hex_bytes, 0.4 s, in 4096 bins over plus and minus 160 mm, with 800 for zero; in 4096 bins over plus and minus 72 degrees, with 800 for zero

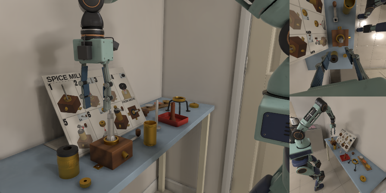R -143 157 578, 1 100 0, 93 -1 -36, 59. Base. Camera 357, 0 23 97, 100 -1 0

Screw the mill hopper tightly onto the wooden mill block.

5CF6739B9801801320771800800800
